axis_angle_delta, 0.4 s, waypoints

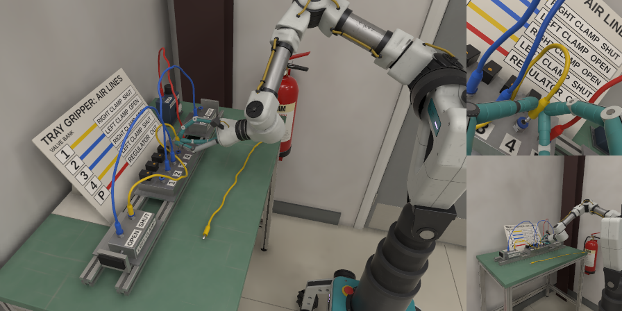R 715 -46 123, 93 -2 -36, 3 -99 13, 5, tips 0 -14 199, 3 5 196, -6 3 197. Camera 331 738 740, 21 -76 -62, -96 -27 1

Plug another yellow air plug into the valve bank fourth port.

position: 0.4 0.3 0.0; rotation: 0.80 -0.30 0.52 3.4; gripper: 1.4; thumb: 0.0 2.6 -1.0; index: -0.5 -1.9 -0.6; middle: 0.7 -1.8 -0.6
